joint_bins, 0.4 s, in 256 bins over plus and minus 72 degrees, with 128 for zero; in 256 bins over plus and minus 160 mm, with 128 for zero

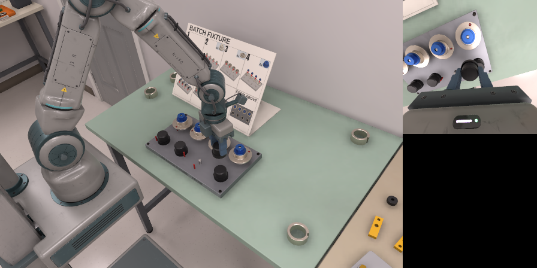R joints 13 28 -20 123 19 32 -33, 415 -209 120, 0 1 -100, -26 -97 -1, 38. Torso joints 612. Base. Camera -78 -729 850, 47 56 -68, 68 -72 -12

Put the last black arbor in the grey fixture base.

121 127 134 143 133 112 135 1 128 128 128 128
